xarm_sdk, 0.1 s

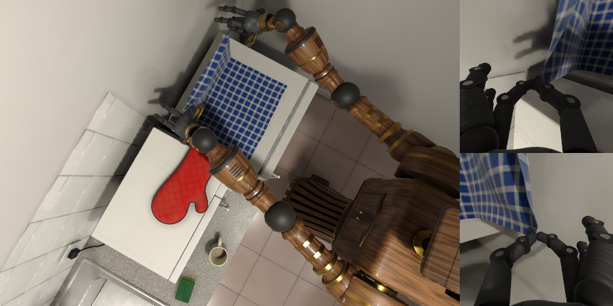R 886 -417 328, 77 14 -62, 61 10 79, 0, tips 0 -8 145, 23 78 145, 0 7 147, -23 77 145. L 884 8 350, 63 -13 -77, -78 -5 -63, 0, tips 0 4 143, 23 -77 145, 0 -6 148, -23 -78 145. Camera 616 99 1385, 4 -8 -100, -88 -48 0
right.set_servo_cartesian([886.4, -417.0, 328.5, 128.2, -0.4, 100.2])
right.set_gripper_position(0)
right.move_thumb(0.0, -8.4, 144.9)
right.move_index(23.0, 77.7, 144.7)
right.move_middle(0.0, 6.9, 147.2)
right.move_ring(-23.0, 77.2, 145.0)
left.set_servo_cartesian([883.7, 7.5, 350.2, -140.6, -7.8, -92.4])
left.set_gripper_position(0)
left.move_thumb(0.0, 3.5, 143.4)
left.move_index(23.0, -77.4, 144.9)
left.move_middle(0.0, -6.3, 148.3)
left.move_ring(-23.0, -77.6, 145.0)

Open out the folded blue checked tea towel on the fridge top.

right.set_servo_cartesian([885.9, -417.2, 325.4, 128.1, -0.3, 100.2])
right.set_gripper_position(1)
right.move_thumb(0.0, 23.6, 123.4)
right.move_index(23.0, 77.8, 144.7)
right.move_middle(0.0, -38.8, 109.4)
right.move_ring(-23.0, 78.1, 144.8)
left.set_servo_cartesian([883.8, 8.3, 348.6, -140.4, -7.8, -92.4])
left.move_thumb(0.0, -24.9, 123.3)
left.move_index(23.0, -77.8, 145.0)
left.move_middle(0.0, 40.8, 107.8)
left.move_ring(-23.0, -78.1, 145.3)
